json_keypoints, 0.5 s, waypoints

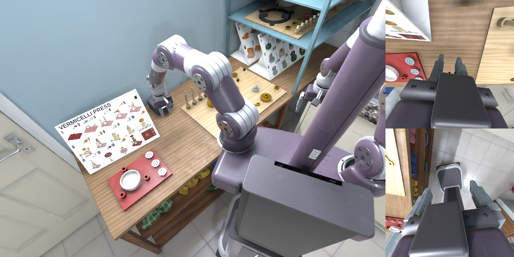R 370 -49 244, 0 0 -100, 0 -100 0, 94. L 215 610 155, 0 1 -100, 77 -64 -1, 30. Base. Camera -340 94 948, 51 34 -79, 42 -90 -12
{"right": {"points": [370.5, -48.6, 363.5, 370.3, 8.1, 243.4, 370.3, -105.9, 243.7]}, "left": {"points": [215.5, 609.4, 274.9, 234.2, 594.2, 154.7, 195.9, 626.5, 155.1]}, "base": [0.0, 0.0, 0.000]}

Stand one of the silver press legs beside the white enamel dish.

{"right": {"points": [370.8, -48.9, 363.4, 370.5, 7.9, 243.4, 370.5, -106.1, 243.5]}, "left": {"points": [333.9, 595.2, 300.1, 346.6, 573.8, 180.0, 321.9, 617.4, 180.1]}, "base": [0.1, 0.0, 0.000]}
